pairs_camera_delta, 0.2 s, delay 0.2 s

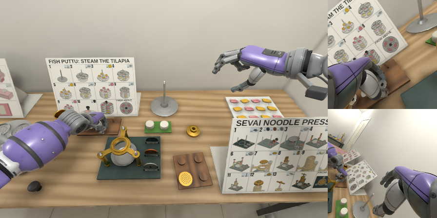R 183 -88 427, -38 34 86, -66 -75 0, 60, tips 15 10 124, 24 85 125, 7 85 125, -10 40 66. L -294 98 713, 0 67 74, 0 74 -67, 21, tips 15 -30 124, 24 -66 125, 7 -67 125, -10 -40 64. Base. Head 0 48. Camera 620, 0 -67 -74

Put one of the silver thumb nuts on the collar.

R: position x=+0 y=+0 z=+0 grip=-1 index index_x=+0 index_y=+0 index_z=+0 ring ring_x=+0 ring_y=+0 ring_z=+0 | L: position x=+1 y=-14 z=-15 rotation rx=+0.0 ry=+0.0 rz=+0.1 grip=-15 thumb thumb_x=+2 thumb_y=-15 thumb_z=-4 index index_x=-1 index_y=+7 index_z=-1 middle middle_x=+0 middle_y=+8 middle_z=-3 ring ring_x=+0 ring_y=+0 ring_z=-5 | base forward=+0 left=+0 turn_left=+0.0 | head pan=+0.0 tilt=-0.1
